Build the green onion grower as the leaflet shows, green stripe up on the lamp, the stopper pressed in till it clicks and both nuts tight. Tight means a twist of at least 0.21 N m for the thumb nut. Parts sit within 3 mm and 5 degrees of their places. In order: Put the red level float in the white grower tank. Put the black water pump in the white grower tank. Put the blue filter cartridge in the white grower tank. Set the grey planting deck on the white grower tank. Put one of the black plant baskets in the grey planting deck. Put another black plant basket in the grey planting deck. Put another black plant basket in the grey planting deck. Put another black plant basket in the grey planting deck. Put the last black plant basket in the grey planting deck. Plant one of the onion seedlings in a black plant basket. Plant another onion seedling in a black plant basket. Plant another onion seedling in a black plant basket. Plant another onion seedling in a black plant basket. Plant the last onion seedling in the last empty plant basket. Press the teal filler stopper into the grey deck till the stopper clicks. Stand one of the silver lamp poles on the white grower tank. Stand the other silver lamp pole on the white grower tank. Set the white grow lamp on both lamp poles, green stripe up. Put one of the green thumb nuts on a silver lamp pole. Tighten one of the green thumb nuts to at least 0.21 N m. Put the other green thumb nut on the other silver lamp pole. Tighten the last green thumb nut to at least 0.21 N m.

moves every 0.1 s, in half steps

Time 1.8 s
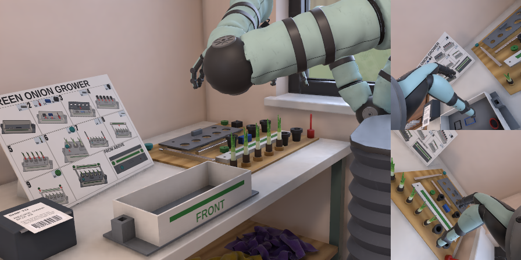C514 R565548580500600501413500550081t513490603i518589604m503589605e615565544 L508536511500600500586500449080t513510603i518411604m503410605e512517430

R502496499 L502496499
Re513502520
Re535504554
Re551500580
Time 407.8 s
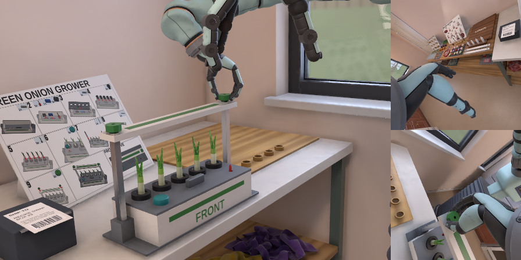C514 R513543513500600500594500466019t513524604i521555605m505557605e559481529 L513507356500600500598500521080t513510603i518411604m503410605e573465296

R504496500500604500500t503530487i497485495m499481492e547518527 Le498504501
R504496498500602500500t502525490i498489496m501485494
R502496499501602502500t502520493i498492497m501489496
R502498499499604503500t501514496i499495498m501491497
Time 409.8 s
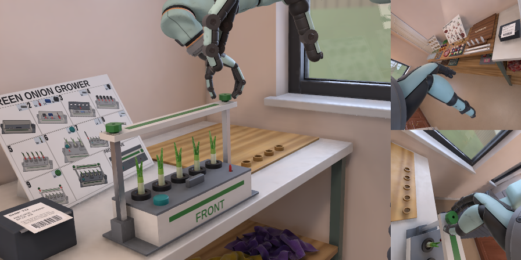C514 R513542513500600499599500511036t513515604i520563605m506563605e556479527 L513507356500600500598500521080t513510603i518411604m503410605e573465296

R504498498500396500500
R504500498500396500500
R505500498502420499500
R505498498502464499500
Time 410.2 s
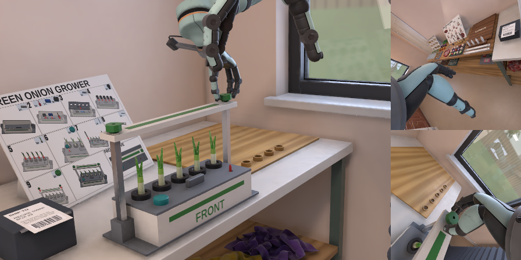C514 R513543512501600500566499575036t513515604i520563605m506563605e557474528 L513507356500600500598500521080t513510603i518411604m503410605e573465296

R502498499500492500500
hold
hold
hold
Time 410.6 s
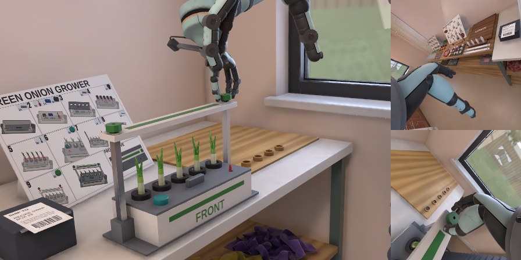C514 R513543513501600500563499577036t513515604i520563605m506563605e557474528 L513507356500600500598500521080t513510603i518411604m503410605e573465296

R505496498501502502500t500503500i500497500m500497500
R505496498501510502500t500505500i500495500m500495500
R504498498500546500500
R502498499500582500500t500504500i500495500m500495500
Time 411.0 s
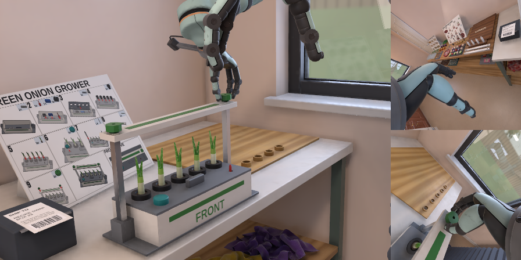C514 R513543512501600500575499566028t513519604i520559605m506559605e557475527 L513506356500600500598500521080t513510603i518411604m503410605e573465296

R500498500500598500500t500504500i500495500m500496500
R502498499500602500500t500504500m500499500
R504498498501602502500t500507498i499498499m500496498
R504498498499602503500t502522492i498491497m499488495
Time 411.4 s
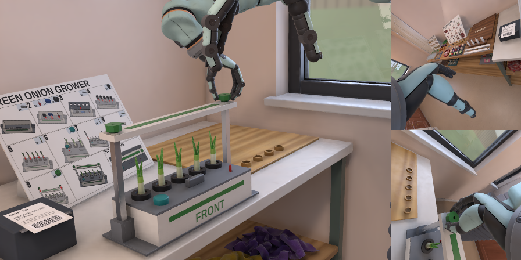C514 R513543513500600500600500495024t512521605i521556605m506558605e557480528 L513507356500600500598500521080t513510603i518411604m503410605e573465296

R504496498498604501500t505534484i497484494m499482492
R504496498500602500500t505536482i497482493m499480491
R504496498500602500500i498481493e552514529 Le498502501
R502496499501604502500m498479491
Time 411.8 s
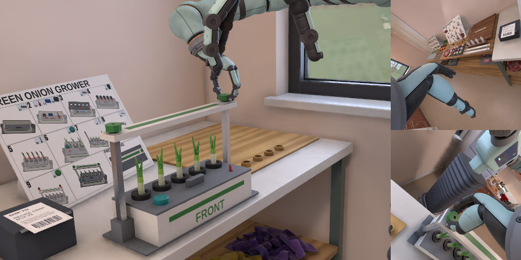C514 R514543512500600500567500425020t513524604i520555605m507557605e566484533 L513507356500600500598500521080t513510603i518411604m503410605e573465296

R503496501501604502500t503532485i498483494m498481492
R505496498499604503500t503528489i496487496m499484494
R505496498499604503500t502522492i497491497m501487495
R504496498498596501500t501515495i498494498m499491497
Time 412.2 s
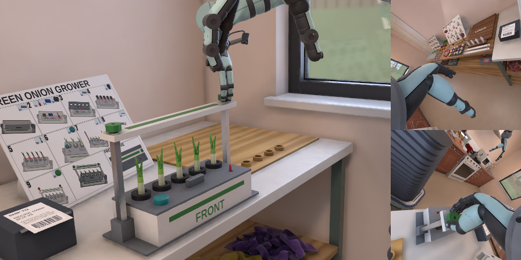C514 R514543512500600500492500400020t513523604i521554605m506557605e580473538 L513507356500600500598500521080t513510603i518411604m503410605e573465295

R502494499500556500500t501505499i500497499m499497499
R503490497501508502500t501500500i501500500m499500500
R503490497499458503500t500499500i501501500m500501500
R503492501501418502500t500499500i500501500m500502500
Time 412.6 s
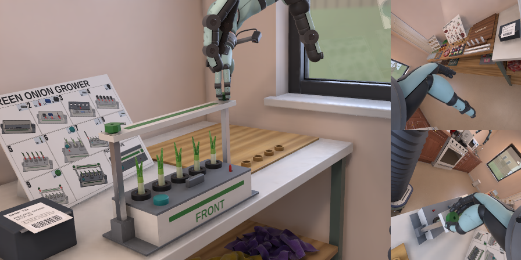C514 R514542512499600499482499402023t514521604i522555605m505559605e581469537 L513507356500600500598500521080t513510603i518411604m503410605e573465296

R503496501502400499500t500499500i500502500m501502500
R504498498502396499500t500494500i500505500m500505500
R502498495502394499500t499493500i499507500m500506500
R501496493502394499500i499505500m500504500
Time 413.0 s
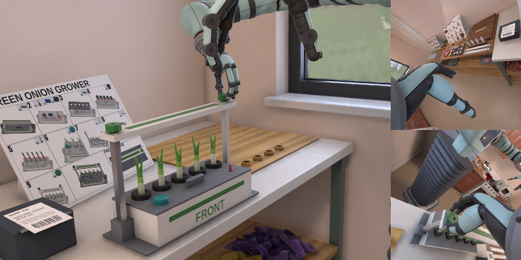C514 R514542513499600499555499417032t513517604i522560605m505563606e569484535 L513507357500600500598500521080t513510603i518411604m503410605e573465296

R502494495503394501500t499498500m500500499
R503496497503394501500i499501500
R504496498504394498500t500501500m500498500
R502496499504396498500
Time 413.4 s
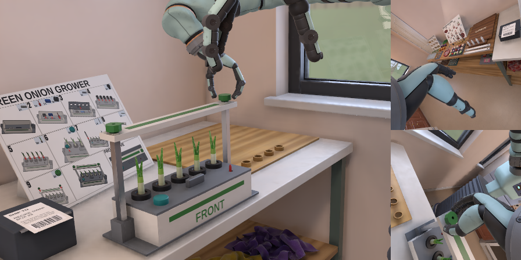C514 R514542513500600499598500482036t513515604i520563605m505564605e558481529 L513507356500600500598500521080t513510603i518411604m503410605e573465296

R504496498502394499500
R504498498502394499500
R504500498503396501500
R504502498500404500500
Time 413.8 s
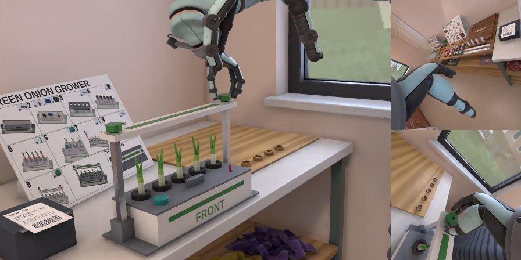C514 R513542513500600500581500558035t513515604i520563605m505563605e557475527 L513507356500600500598500521080t513510603i518411604m503410605e573465296

R504500498500442500500
R504498498500482500500
R502498499500498500500
hold
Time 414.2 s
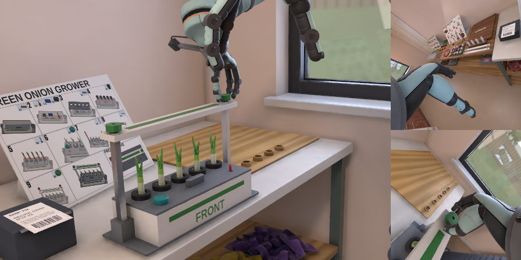C514 R513543513501600500563500578035t513515604i520563605m505563605e558474528 L513507356500600500598500521080t513510603i518411604m503410605e573465296

hold
hold
R505496498500502500500t500505500i500496500m500495500
R504496498500510500500
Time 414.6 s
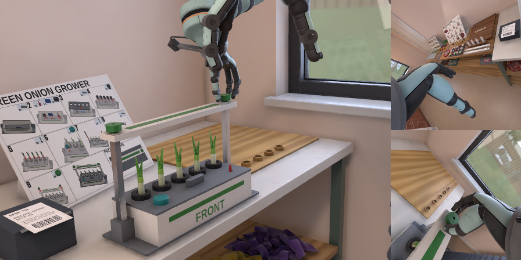C514 R513543512501600500564500577033t513516604i520562605m505562605e558474528 L513507356500600500598500521080t513510603i518411604m503410605e573465296

R502496499500546500500i500496500m500495500
R502498499501582502500t500499500i500496500m500495500
R502498499501598502500t500498500i500496500
R502498499500602500500t501507499i499498500m500497499
